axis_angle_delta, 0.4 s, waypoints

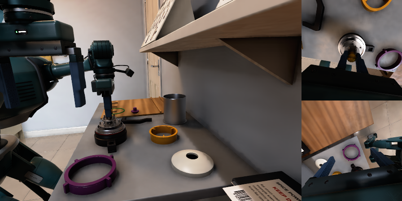R 330 -394 222, -1 0 -100, -98 20 1, 110. L 404 -112 104, 0 0 -100, -2 -100 0, 25. Base. Camera 466 -706 286, 14 96 -25, 99 -16 -4

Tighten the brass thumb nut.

right position: 0.0 0.0 0.0; rotation: 0.63 0.03 0.78 0.6
left position: -0.1 0.0 0.3; rotation: 0.04 0.21 -0.98 0.5; gripper: 3.6
base: 0.0 0.0 0.0
